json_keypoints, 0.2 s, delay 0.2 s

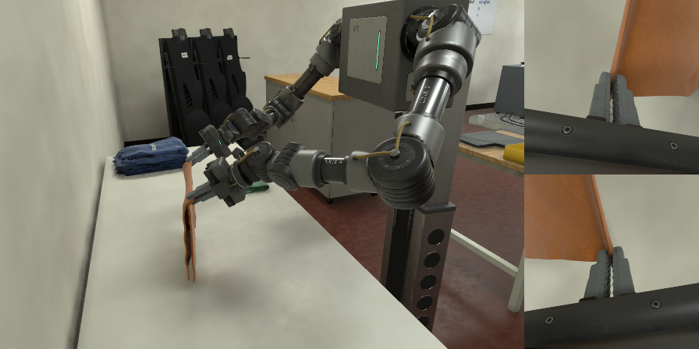R 648 -106 1067, 85 18 -49, 50 0 87, 5. L 652 170 1065, 82 -32 -47, -50 1 -87, 5. Base. Camera 654 1017 1446, -19 -91 -36, -98 21 -2
{"right": {"points": [545.9, -126.9, 1125.7, 642.2, -105.8, 1056.1, 654.8, -105.8, 1078.1]}, "left": {"points": [553.6, 208.5, 1121.3, 645.9, 170.3, 1053.6, 658.5, 170.2, 1075.6]}, "base": [0.0, 0.0, 0.000]}

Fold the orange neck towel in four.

{"right": {"points": [546.9, -125.1, 1126.0, 642.8, -104.5, 1055.6, 656.2, -104.6, 1079.0]}, "left": {"points": [552.3, 211.2, 1121.3, 644.5, 173.9, 1052.8, 657.9, 173.9, 1076.2]}, "base": [0.0, 0.0, -0.055]}
